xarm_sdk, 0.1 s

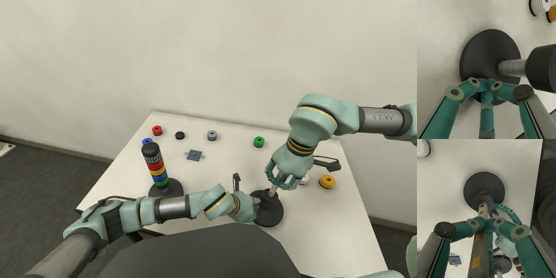R 336 -269 940, 0 0 -100, -52 86 0, 2, tips 0 -11 146, 3 3 145, -10 6 146. L 335 -219 774, 13 -64 -76, 15 -74 65, 0, tips 0 6 146, 5 -2 146, -5 -2 146. Base. Head -10 45. Camera 104 -16 1392, 69 -12 -71, -18 -98 0
right.set_servo_cartesian([336.1, -268.9, 940.0, 179.8, 0.0, -149.0])
right.set_gripper_position(10)
right.move_thumb(0.0, -10.5, 145.9)
right.move_index(3.5, 2.8, 145.2)
right.move_middle(-9.6, 6.3, 146.2)
left.set_servo_cartesian([335.5, -218.9, 774.1, 139.4, 0.0, 11.2])
left.set_gripper_position(0)
left.move_thumb(0.0, 6.2, 146.0)
left.move_index(4.6, -1.8, 146.3)
left.move_middle(-5.1, -2.0, 146.1)
base.move(0.0, 0.0, 0.0)
head.move(-10.1, 45.1)

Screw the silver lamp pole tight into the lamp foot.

right.set_servo_cartesian([336.4, -267.8, 940.6, 180.1, -0.3, -161.5])
right.set_gripper_position(96)
right.move_thumb(2.0, 14.2, 129.0)
right.move_index(-13.5, -6.2, 133.2)
right.move_middle(7.0, -17.7, 129.0)
left.set_servo_cartesian([335.1, -218.8, 769.1, 139.8, 0.2, 11.3])
left.set_gripper_position(300)
left.move_thumb(0.0, -24.5, 122.3)
left.move_index(-32.9, 19.0, 106.4)
left.move_middle(32.3, 18.8, 106.7)
base.move(0.3, 0.0, 0.0)
head.move(-10.0, 45.1)
